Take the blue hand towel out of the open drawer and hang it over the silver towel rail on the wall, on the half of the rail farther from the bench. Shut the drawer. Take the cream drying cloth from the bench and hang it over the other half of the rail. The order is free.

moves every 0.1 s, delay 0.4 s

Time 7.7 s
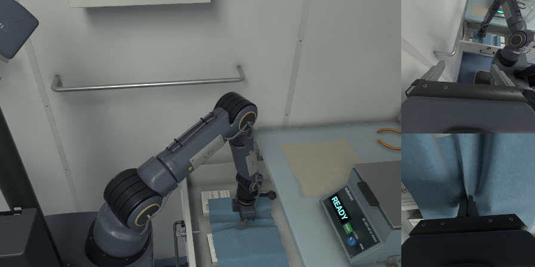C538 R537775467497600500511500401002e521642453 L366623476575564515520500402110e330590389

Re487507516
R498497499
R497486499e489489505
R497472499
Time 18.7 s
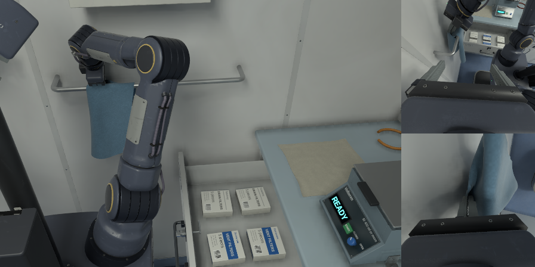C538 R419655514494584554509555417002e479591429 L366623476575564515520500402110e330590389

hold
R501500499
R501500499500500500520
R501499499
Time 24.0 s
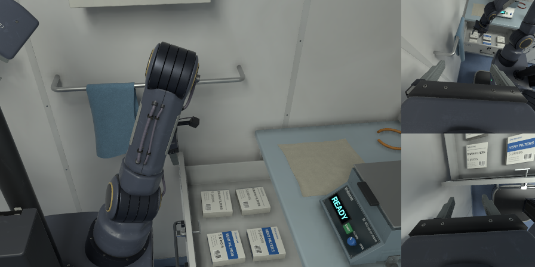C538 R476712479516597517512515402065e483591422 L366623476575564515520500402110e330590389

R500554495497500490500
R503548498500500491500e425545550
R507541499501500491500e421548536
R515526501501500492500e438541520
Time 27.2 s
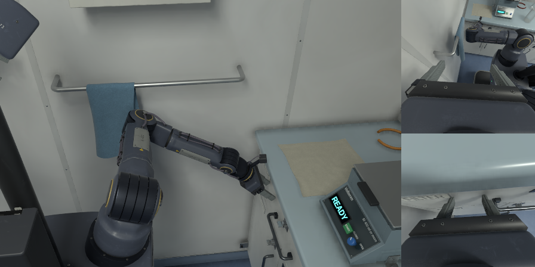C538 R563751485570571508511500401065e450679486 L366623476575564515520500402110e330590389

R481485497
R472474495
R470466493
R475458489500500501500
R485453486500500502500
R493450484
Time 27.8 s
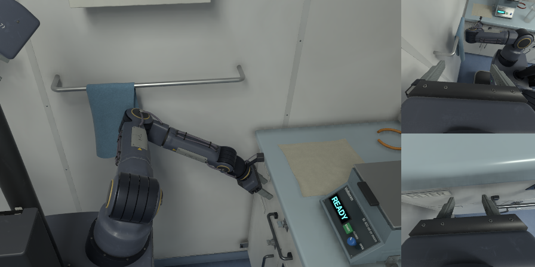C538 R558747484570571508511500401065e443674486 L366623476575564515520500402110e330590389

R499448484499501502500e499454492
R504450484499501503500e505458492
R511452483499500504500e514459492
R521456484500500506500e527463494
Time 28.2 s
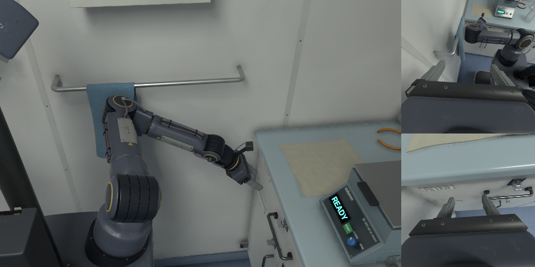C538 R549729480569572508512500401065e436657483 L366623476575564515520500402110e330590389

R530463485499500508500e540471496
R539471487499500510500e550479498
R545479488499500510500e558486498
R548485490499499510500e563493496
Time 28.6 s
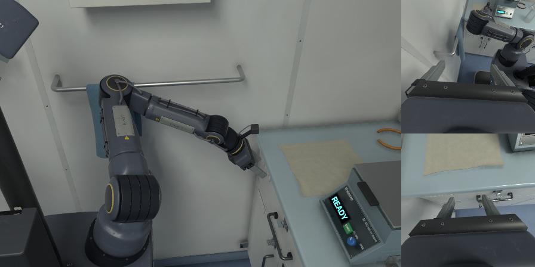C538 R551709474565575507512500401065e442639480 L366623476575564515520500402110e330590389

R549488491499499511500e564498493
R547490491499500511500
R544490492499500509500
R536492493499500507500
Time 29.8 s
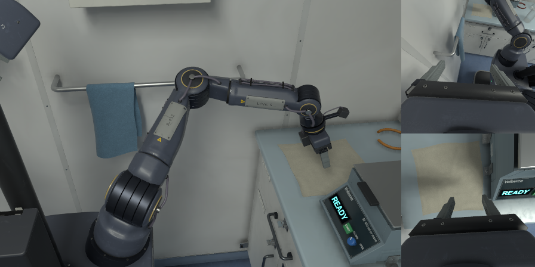C538 R593693465537593505513500401065e493634471 L366623476575564515520500402110e330590389

hold
R498499499
hold
R499498499
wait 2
R507507499e507509501
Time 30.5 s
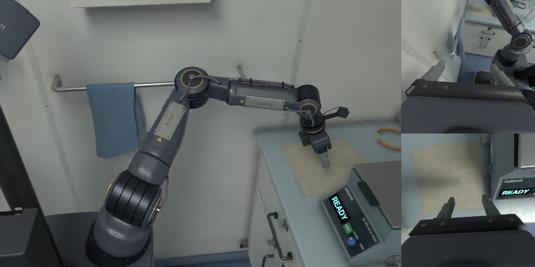C538 R592693465537593505513500401065e493634472 L367623476575564515520500402110e330590389

R515516500501500499500e515516500
R524524501
R529529501500500498500
R530530500
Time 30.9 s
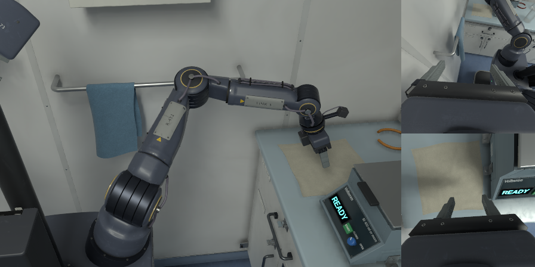C538 R592693465537593505513500401065e494635472 L366623476575564515520500402110e330590389

R528530500501500498500
R522524500501500498500
R514519500e512519497
R506515500
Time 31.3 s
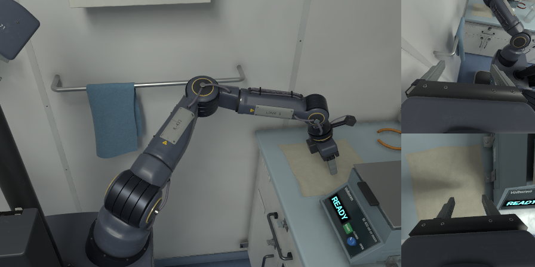C538 R605705466539592504513500401065e504644470 L367623476575564515520500402110e330590389

R502514499
R500513500
R500512499500500499488
R499508499500500500500
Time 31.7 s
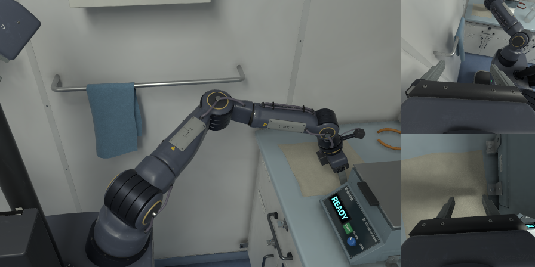C538 R611715466540592505512500401065e510652468 L367623476575564515520500402110e330590389

R498504499500500501490
R499504499500500502500
R499504499500500503490
R499504499500500503490
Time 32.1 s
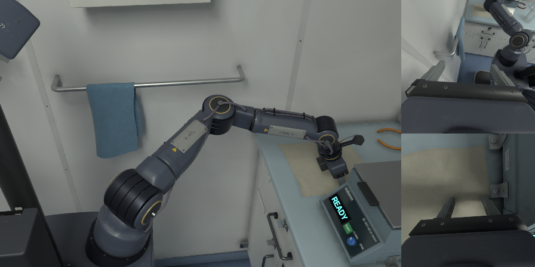C538 R612719466541591505513500401065e511654468 L366623476575564515520500402110e330590389

R499504499500500502490
R499504499500500502490
R499504499500500502490
R499504500500500502490
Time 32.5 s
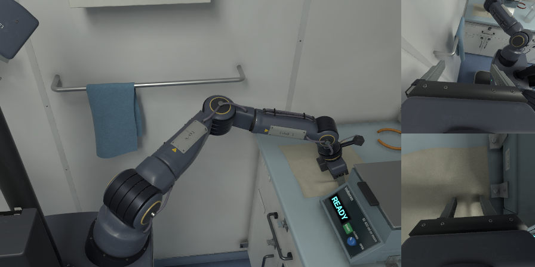C538 R612719466539592505513500401055e512654467 L366623476575564515520500402110e330590389

R499504499500500502490
R499504499500500502490
R499504499500500502490
R499504500500500502490
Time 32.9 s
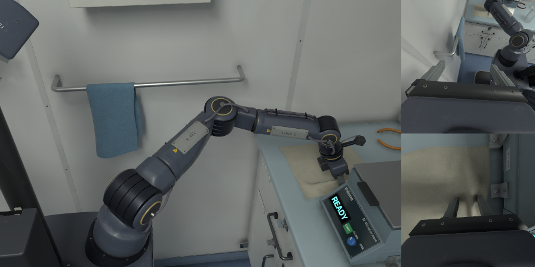C538 R612719466537593505513500401045e513655466 L366623476575564515520500402110e330590389

R499504500500500502490
R499504500500500502490
R499504499500500501490
R499504499500500501490
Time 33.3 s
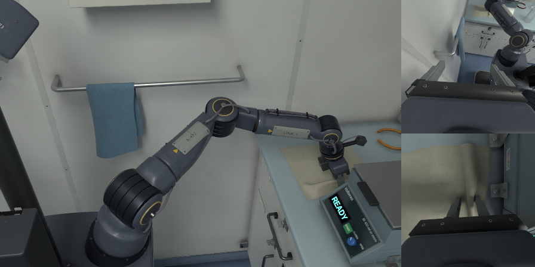C538 R612719466535593504513500401035e514655466 L366623476575564515520500402110e330590389

R499504499500500501490
R499504499500500501492
R499504499500500500493
R499504500500500500495
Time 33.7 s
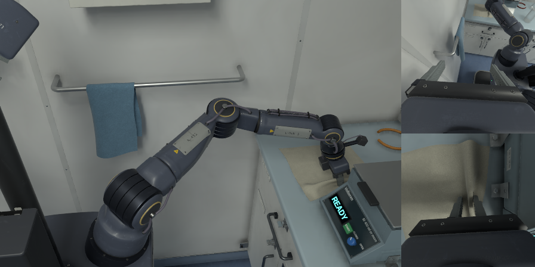C538 R612719466534594504513500401015e514655465 L366623476575564515520500402110e330590389

hold
hold
R500504499
Re503489494
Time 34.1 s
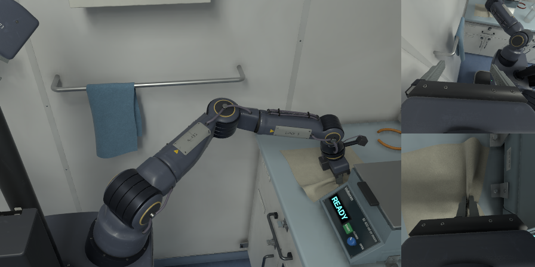C538 R612719466534594504513499401005e514655465 L366623476575564515520500402110e330590389

Re505479490
Re506478488
Re506480487
Re506482486
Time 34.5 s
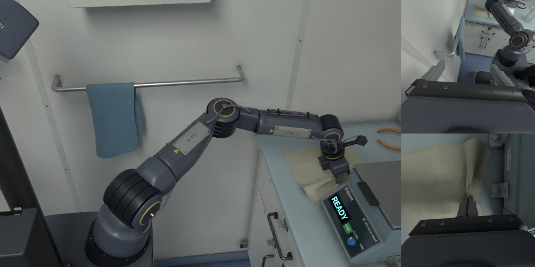C538 R612719466534594504513499401002e514653464 L366623476575564515520500402110e330590389

R499504499e507484486
R499504499500500501500e507486485
Re508488485
Re508488483
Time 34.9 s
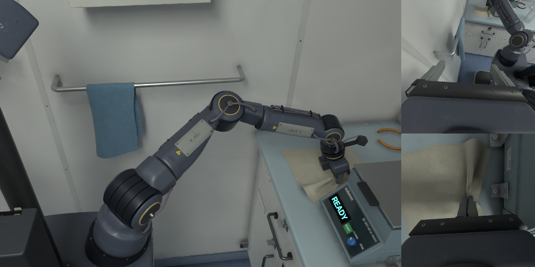C538 R612719466534594504513500401002e516644459 L366623476575564515520500402110e330590389

Re508490483
R497498499e504487485
R493487500e498483490
R490472500e490477495
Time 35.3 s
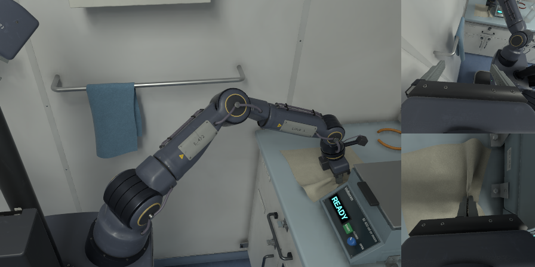C538 R612719466534594504513500401002e519637453 L366623476575564515520500402110e330590389

R486460501
R484456501501500500500
R483456502
R481457503503501500500
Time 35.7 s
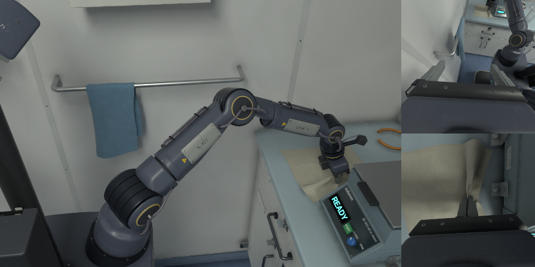C538 R610716466533594504513500401002e518630448 L367623476575564515520500402110e330590389

R477457506505501501500
R473459509509500501500
R468458512513500501500
R464458514515500501500
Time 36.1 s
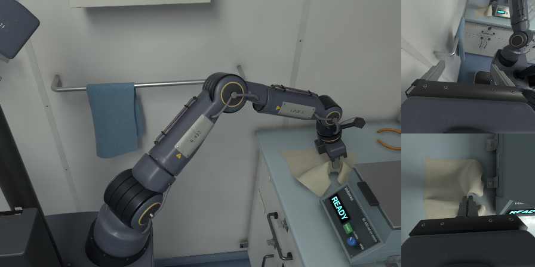C538 R604698467534594505513501401002e510617445 L367623476575564515520500402110e330590389

R462459516517501502500
R461459517518501502500
R462460516518500502500
R462460516519500502500
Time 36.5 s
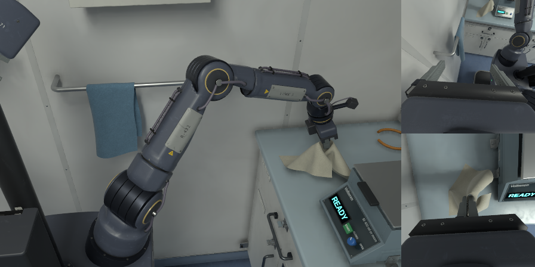C538 R592681472533592519512516402002e500603435 L367623476575564515520500402110e330590389

R461460516519501502500
R461462514519501502500
R461462514519500502500
R462464512519500502500
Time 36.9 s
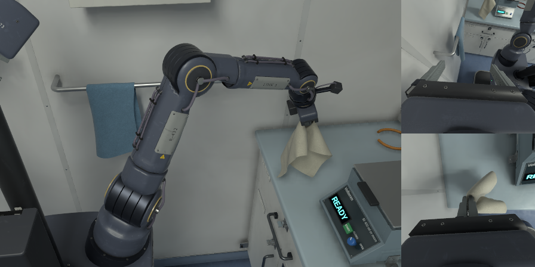C538 R576664479531585542511541409002e490592416 L366623476575564515520500402110e330590389

R463465511519500502500
R463466510519500502500
R464468509519500502500
R464469508519500502500
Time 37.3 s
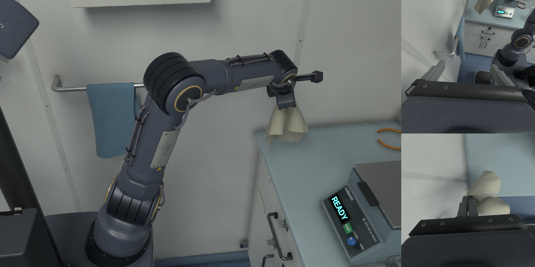C538 R560648486530571563508564424002e486590394 L366623476575564515520500402110e330590389

R464470507519500502500
R465471506519500502500
R465471506520500502500
R465471505520499502500
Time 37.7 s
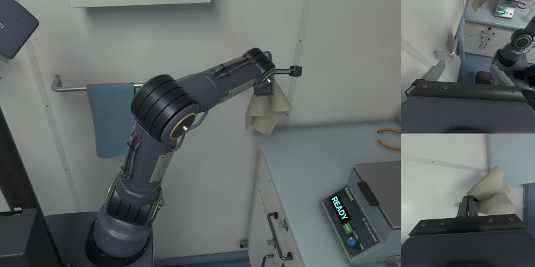C538 R544634490529552580506583444002e483592378 L366623476575564515520500402110e330590389

R466473504519499502500
R465473503519500502500
R466473503519500502500
R466473504519500502500
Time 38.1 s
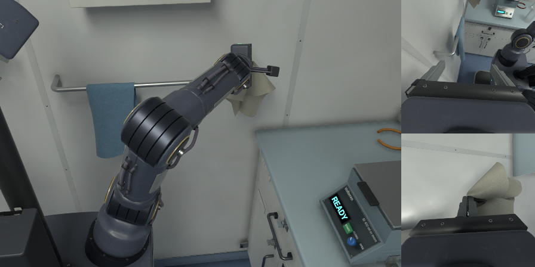C538 R530622493528529592503595469002e481596367 L366623476575564515520500402110e330590389

R466473504520500502500
R467474508518500502500
R469476516516499502500
R475481525513500501500
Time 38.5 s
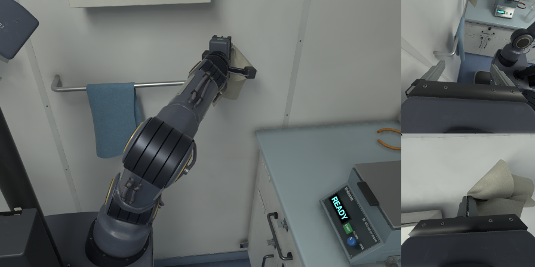C538 R515611495527504596500600496002e484600362 L366623476575564515520500402110e330590389

R482488532509500500500
R489493536
R494496537
R495498535501500500500
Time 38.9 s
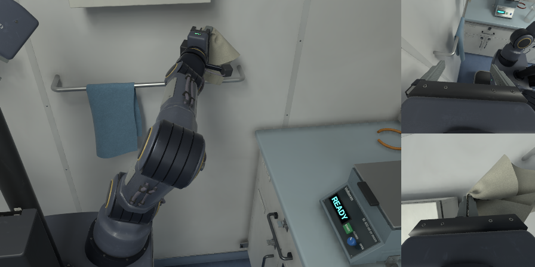C538 R502601500527482595497598520002e490598369 L366623476575564515520500402110e330590389

R496499530
R498499520
hold
R500499500
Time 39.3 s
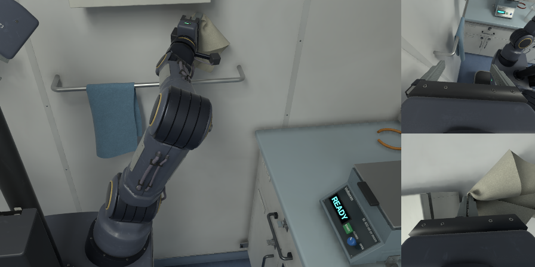C538 R497598517527476593497597525002e490592387 L366623476575564515520500402110e330590389

hold
hold
hold
hold
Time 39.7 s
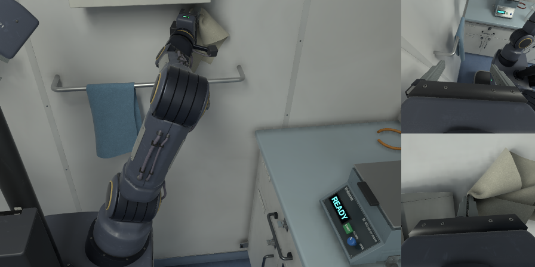C538 R497598523527476593497597526002e490591393 L366623476575564515520500402110e330590389

R501499498
hold
hold
R500499498
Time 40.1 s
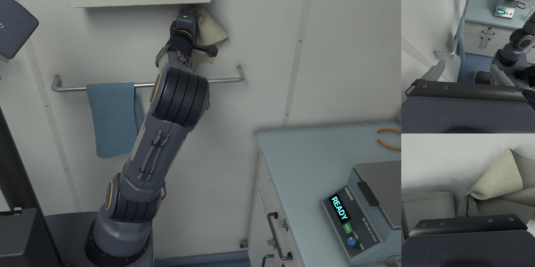C538 R497598523527476593497597526002e490591393 L366623476575564515520500402110e330590389

hold
hold
hold
hold
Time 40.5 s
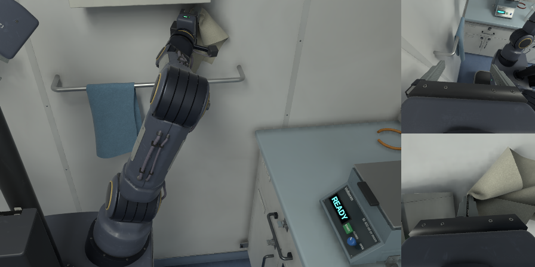C538 R497598522527476593497597526002e490591393 L366623476575564515520500402110e330590389

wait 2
R500500499
R500506498496500500500
R500514498492500499500
R500522497487500499500
R500529496484500498500
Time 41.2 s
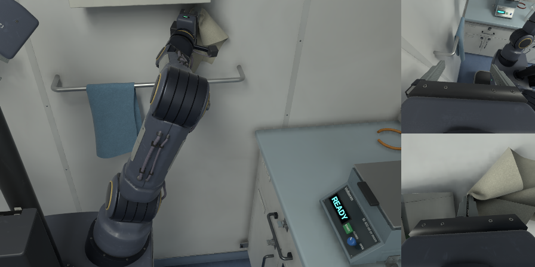C538 R497598522527476593497597526002e490591393 L366623476575564515520500402110e330590389

R500533495482500498500
R501534494482500498500
R501535492481500498500
R501534490481500498500
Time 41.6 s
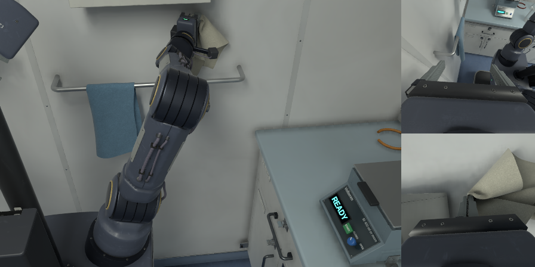C538 R497607522527492596499600509002e489591390 L366623476575564515520500402110e330590389

R501534487481500498500
R501534484481500498500
R502533479482500498500
R502529475483499498500
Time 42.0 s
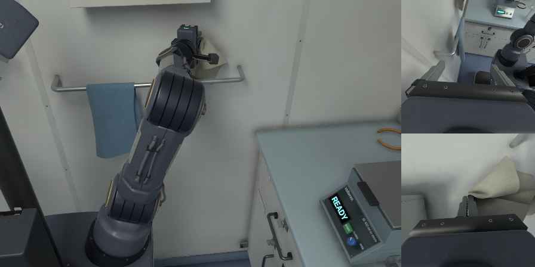C538 R498620519527513595502599486002e486591388 L366623476575564515520500402110e330590389

R503524472485499499500
R502522470486500499500
R502523472488500499500
R502525477488500499500e500504491
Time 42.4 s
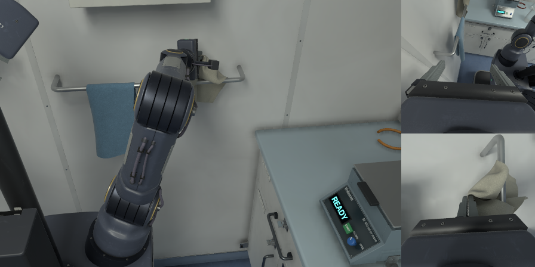C538 R498635511528539588505591458002e482590384 L366623476575564515520500402110e330590389

R502526485490500499500
R501527491491500499500
R501528496492500499500
R501528499493500499500
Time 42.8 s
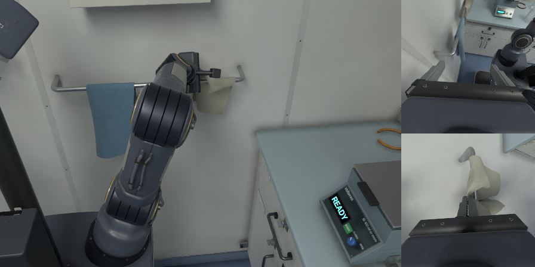C538 R499644501528552581506583444002e483592378 L366623476575564515520500402110e330590389

R500526500494500499500
R499522500495500499500
R500514499496500500500
hold
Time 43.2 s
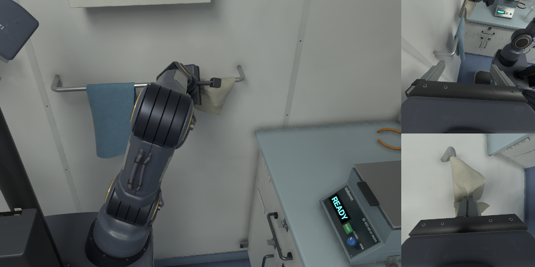C538 R500655498529561573507575434002e483591382 L366623476575564515520500402110e330590389

hold
hold
hold
hold
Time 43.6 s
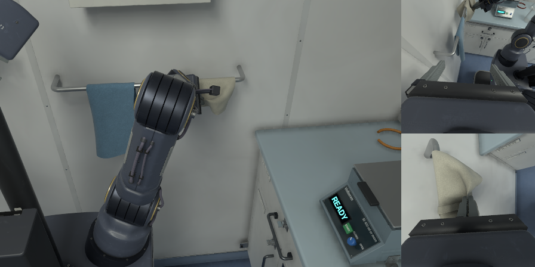C538 R500663498530566569508571430002e484590387 L366623476575564515520500402110e330590389

R499499500
hold
hold
R500500500
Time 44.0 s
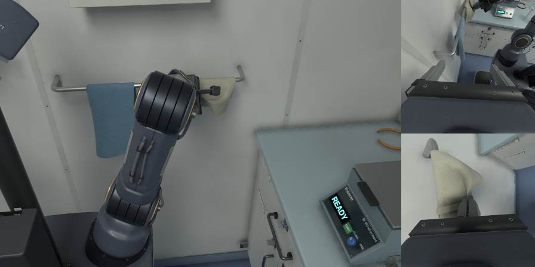C538 R500663498529566569508571430002e484590387 L366623476575564515520500402110e330590389

hold
hold
hold
hold
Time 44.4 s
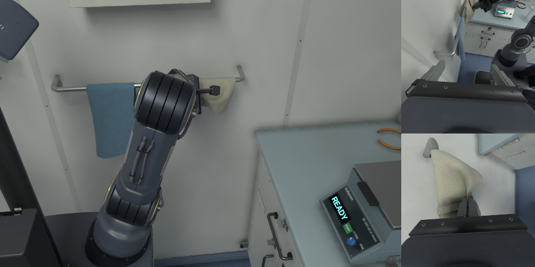C538 R500663498529566569508571430002e484590387 L366623476575564515520500402110e330590389

hold
hold
hold
hold
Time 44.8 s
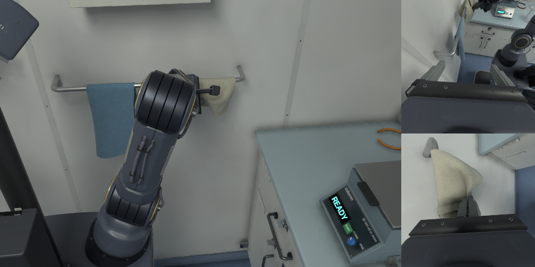C538 R500663498529566569508571430002e484590387 L366623476575564515520500402110e330590389

hold
hold
hold
hold
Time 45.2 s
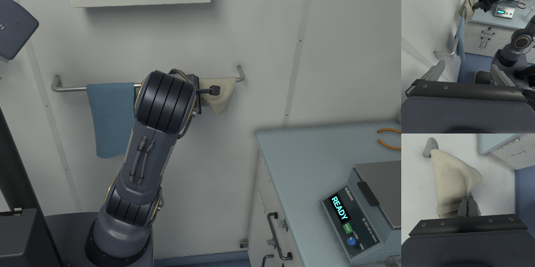C538 R500663498529566569508571430002e484590387 L366623476575564515520500402110e330590389

hold
hold
hold
hold
R500499498500500500538
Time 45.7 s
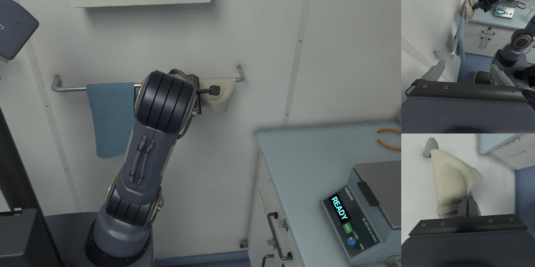C538 R500663498529566569508571430002e484590387 L366623476575564515520500402110e330590389

hold
R500498498
R499498498
hold
R499499498
